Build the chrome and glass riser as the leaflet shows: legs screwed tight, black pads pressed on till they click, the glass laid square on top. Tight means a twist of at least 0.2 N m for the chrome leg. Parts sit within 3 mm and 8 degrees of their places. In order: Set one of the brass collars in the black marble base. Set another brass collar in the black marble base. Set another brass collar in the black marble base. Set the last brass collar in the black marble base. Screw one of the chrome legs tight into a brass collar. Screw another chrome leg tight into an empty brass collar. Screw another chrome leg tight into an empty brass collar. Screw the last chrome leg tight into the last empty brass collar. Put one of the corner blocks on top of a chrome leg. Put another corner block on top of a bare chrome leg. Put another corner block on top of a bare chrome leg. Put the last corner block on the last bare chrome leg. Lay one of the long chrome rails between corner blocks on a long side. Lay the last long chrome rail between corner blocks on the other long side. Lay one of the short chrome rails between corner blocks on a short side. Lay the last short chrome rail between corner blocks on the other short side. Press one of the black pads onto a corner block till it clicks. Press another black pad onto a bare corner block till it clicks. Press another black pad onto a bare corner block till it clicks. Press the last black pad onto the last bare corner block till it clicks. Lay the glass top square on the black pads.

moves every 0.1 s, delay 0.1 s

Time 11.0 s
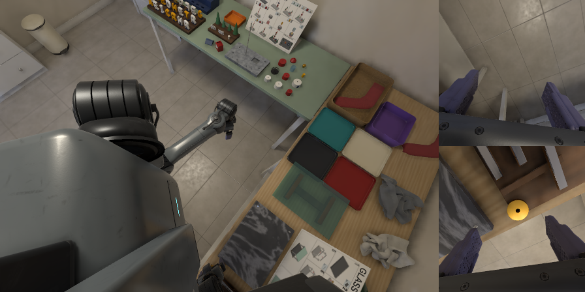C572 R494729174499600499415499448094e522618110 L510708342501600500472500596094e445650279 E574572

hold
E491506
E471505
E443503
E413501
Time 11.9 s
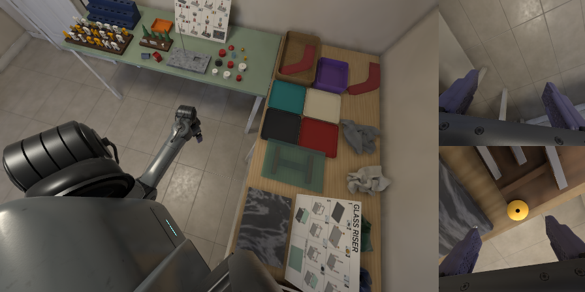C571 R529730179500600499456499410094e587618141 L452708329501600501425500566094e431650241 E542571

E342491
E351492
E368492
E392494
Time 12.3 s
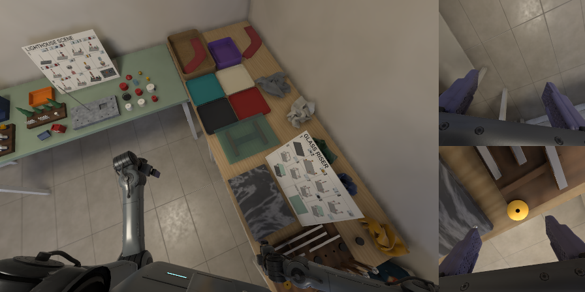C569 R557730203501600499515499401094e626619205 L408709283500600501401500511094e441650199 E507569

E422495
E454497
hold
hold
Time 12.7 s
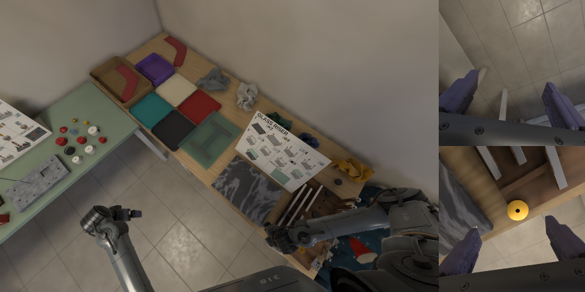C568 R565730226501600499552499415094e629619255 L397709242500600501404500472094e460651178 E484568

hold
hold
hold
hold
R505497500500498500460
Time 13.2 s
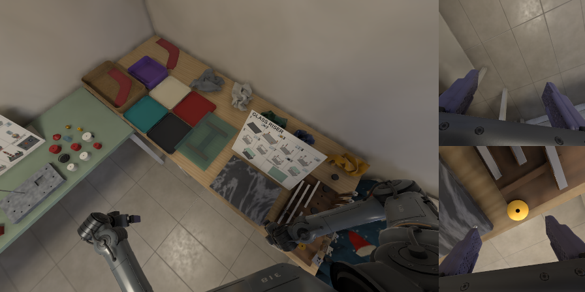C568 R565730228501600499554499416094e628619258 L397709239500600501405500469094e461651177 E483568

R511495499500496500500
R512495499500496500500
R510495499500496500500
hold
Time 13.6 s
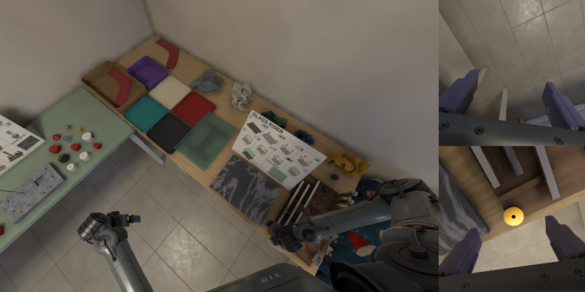C568 R569729228501600499559499419088e630616259 L397709239500600501405500469094e461651177 E483568

R502499500
hold
hold
hold
hold
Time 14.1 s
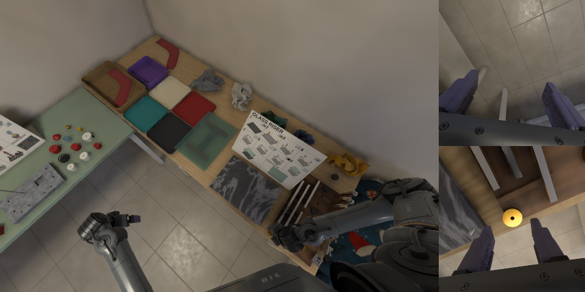C568 R570728228501600500560499420054e631615259 L397709239500600501405500469094e461651177 E483568

R500509500
R500518500
R499521500
R499520501
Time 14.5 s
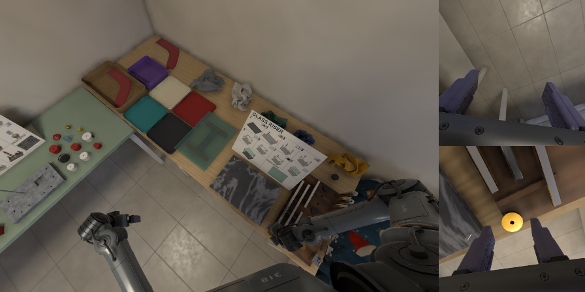C568 R570734228501600499560499420054e629619258 L397709239500600501405500469094e461651177 E483568

R500517500
R501513499
R501507499
hold
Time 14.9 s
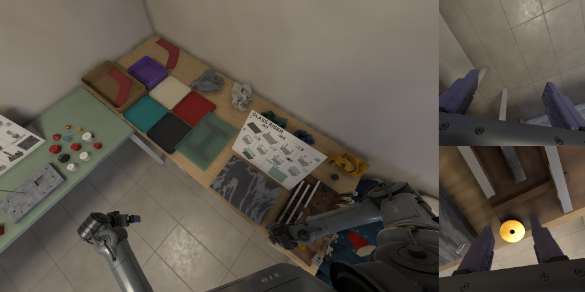C568 R570740228501600500560499420054e626622257 L397709239500600501405500469094e461651177 E483568

R500500500
R500500500500500500469
hold
R500501500
hold
R499500500
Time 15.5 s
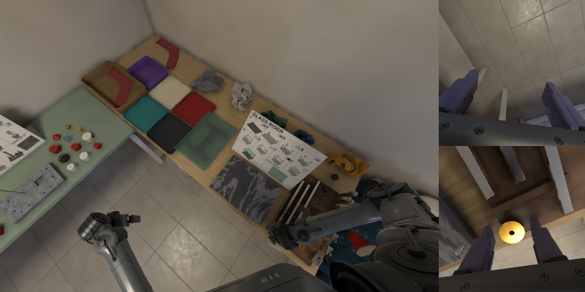C568 R570740228501600500560499420045e626622257 L397709239500600501405500469094e461651177 E483568

hold
hold
hold
R499490502500499500500
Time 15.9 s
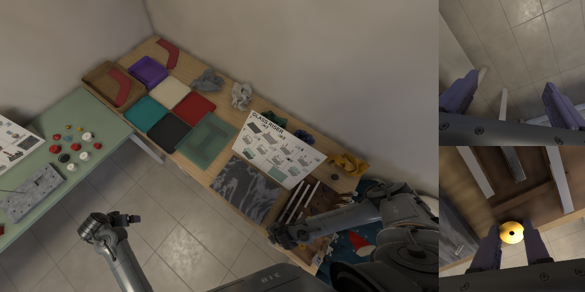C568 R570740228501600500560499420033e626622257 L397709239500600501405500469094e461651177 E483568

R494480505500496500500
R480479516500490500500
R464483527500483500500e484504519
R455489535500481500500e473511522
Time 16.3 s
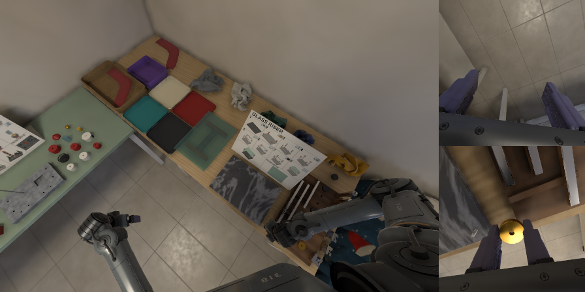C568 R564733232501600500568499427033e627620260 L397709239500600501405500469094e461650177 E483568

R453495539500481500500
R453497538500481499500
R452496538500481499500
R451496539500481500500
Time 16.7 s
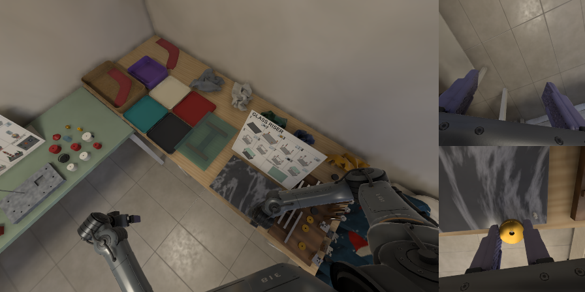C568 R543730249501600500587499450033e613625269 L397709239500600501405500469094e461651177 E483568

R451498541500481500500
R450499541500481500500e448504523
R449498540500481500500e446500522
R449497539500481500500e446497519
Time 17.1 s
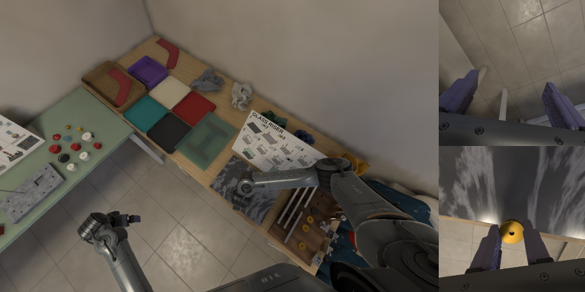C568 R522729267501600500597499477033e593629278 L397709239500600501405500469094e461651177 E483568

R451497537500481500500
R454499535500481500500
R460502531500483500500
R474510521501490500500
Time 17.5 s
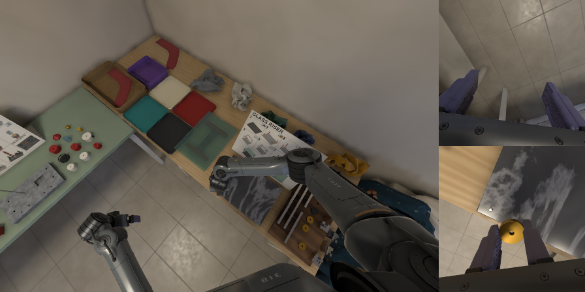C568 R501729282501600500600499506033e570627285 L397709239500600501405500469094e461651177 E483568

R488517511
R497513503
R500504501500500501500
hold
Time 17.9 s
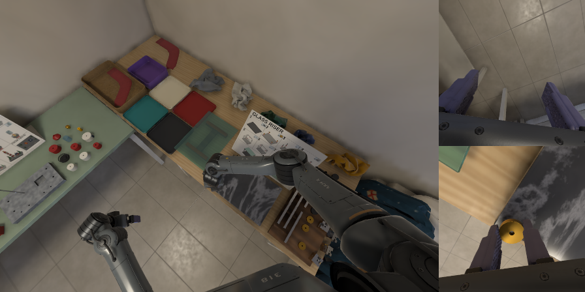C568 R495734287501600501599499512033e559626284 L397709239500600501405500469094e461651177 E483568

R500499500500500500500
hold
R499500500
R500502501
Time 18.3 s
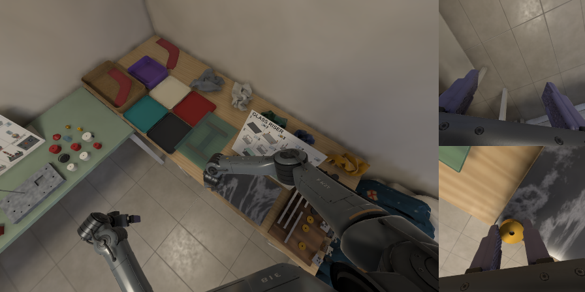C568 R495734287501600501599499512033e559626284 L397709239500600501405500469094e461651177 E483568

R500504501499500500500
R500504500
R500504501
R501504501
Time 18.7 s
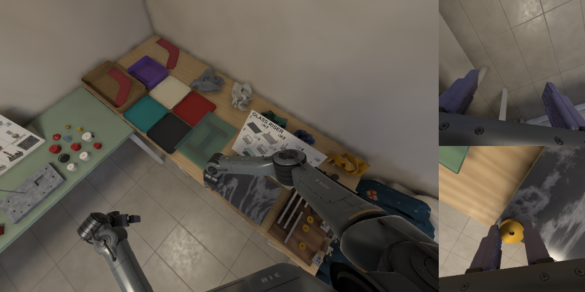C568 R495736287501600500599499512033e558627284 L397709239500600501405500469094e461651177 E483568

R500504501
R500504500
R500505501
R500506500
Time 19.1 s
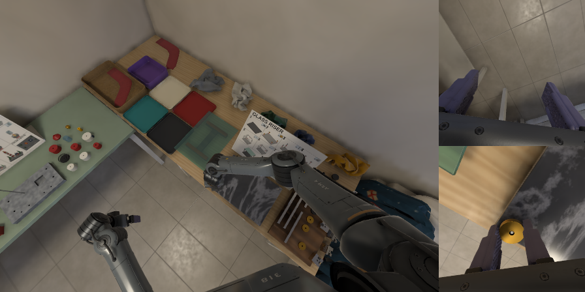C568 R495737287501600500599499512033e558627283 L397709239500600501405500469094e461651177 E483568

R500506500
R500505500
R501504500500500500516
R500503500
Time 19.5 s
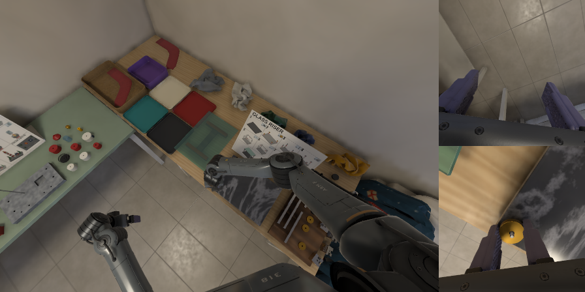C568 R496740287501600500599499512033e556628282 L397709239500600501405500469094e461651177 E483568

R500500500
hold
hold
hold
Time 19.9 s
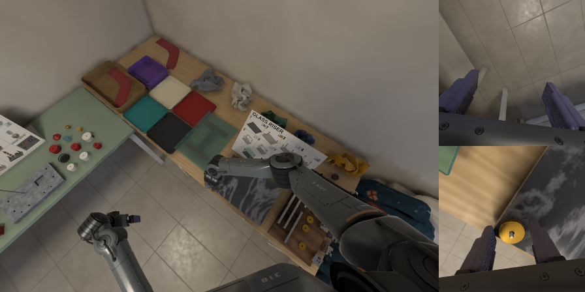C568 R496740287501600500599499512049e556628282 L397709239500600501405500469094e461651177 E483568

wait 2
R500498500
R501489499
R505480496500501500505
R522478486500504500500
R539482475500506499500
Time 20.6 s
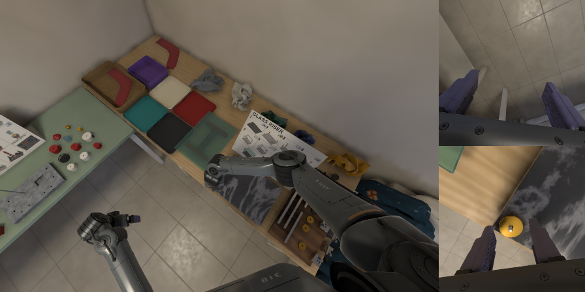C568 R496735287501600500599499511049e560627284 L397709239500600501405500469094e461651177 E483568

R549489467500507499500
R550494465500507500500
R549496464500507500500
R549496464500506500500
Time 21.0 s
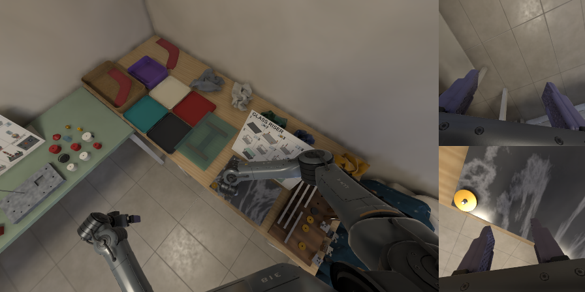C568 R515729274501600501600499501054e582627283 L397709239500600501405500469094e461651177 E483568

R549495464500506500500
R551495464499507500500
R552495464499507500500
R552495465500507500500
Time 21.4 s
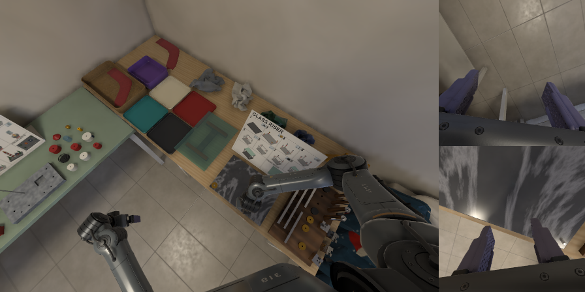C568 R537727258501600500600499491054e604624278 L397709239500600501405500469094e461651177 E483568

R552496465500507500500e543479484
R551497465500506500500
R551498465500506500500
R552498464500507500500
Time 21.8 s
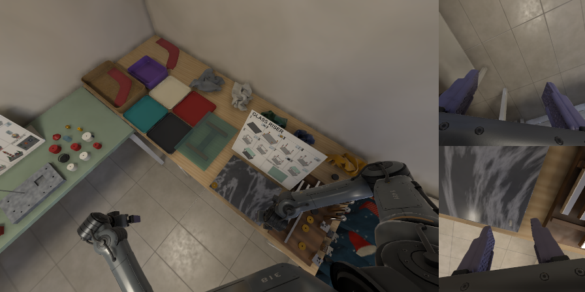C568 R562725241501600500598499480054e627613268 L397709239500600501405500469094e461651177 E483568

R552495465500507500500
R552493465501506500500
R550493466501507501500
R548494467500507501500e521480477
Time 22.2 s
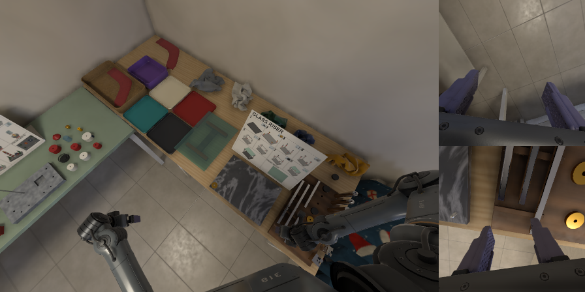C568 R583723227502600500596498471054e637605260 L397709239500600501405500469094e461651177 E483568

R547498470500507500500e516485479
R543502473501506500500e512490482
R529511483e504502487
R514517492500501500500
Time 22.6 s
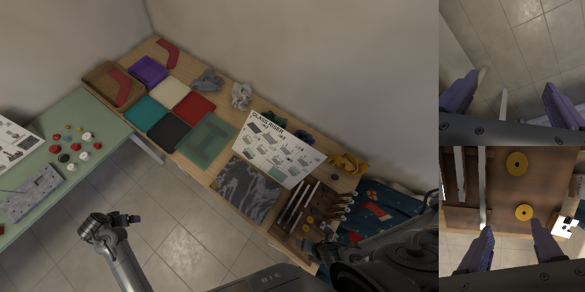C568 R603722214501600500592499462054e644599251 L397709239500600501405500469094e461651177 E483568

R503513498
hold
R501500500
hold
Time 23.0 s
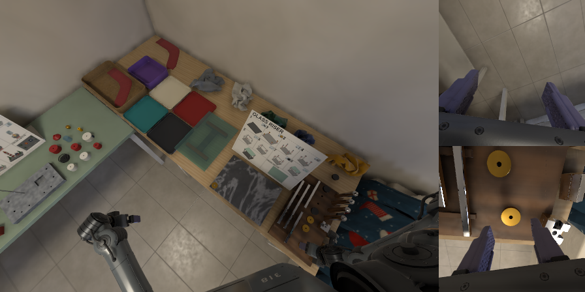C568 R607727211501600500592499461054e644601250 L397709239500600501405500469094e461651177 E483568

R500502501
R500510501
R499518501
R498522500
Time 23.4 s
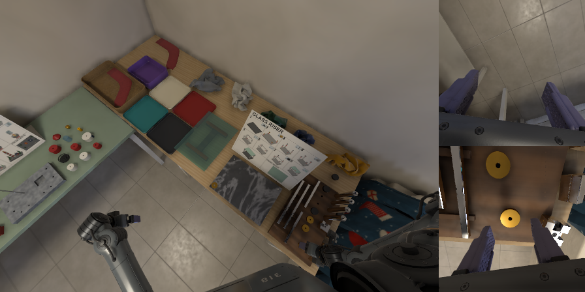C568 R607729212501600500592499461054e643603250 L397709239500600501405500469094e461651177 E483568

R499522500
R500519501
R500514501
R500507500
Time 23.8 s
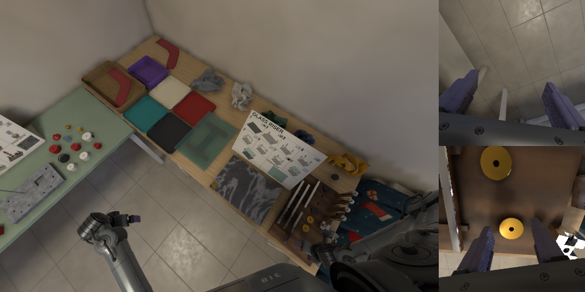C568 R607738212501600500592499461054e639610249 L397709239500600501405500469094e461651177 E483568

R501502499
hold
R500500500500500500469
hold
